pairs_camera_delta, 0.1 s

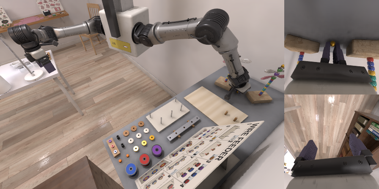R -519 -151 715, 10 68 72, 79 39 -48, 94. L 604 -30 813, 59 35 73, -42 -63 65, 13. Base. Camera 1450, -10 -68 -72

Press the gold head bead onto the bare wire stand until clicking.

R: position x=+0 y=+0 z=+0 | L: position x=-2 y=-4 z=-5 grip=-13 | base forward=+0 left=+0 turn_left=+0.0
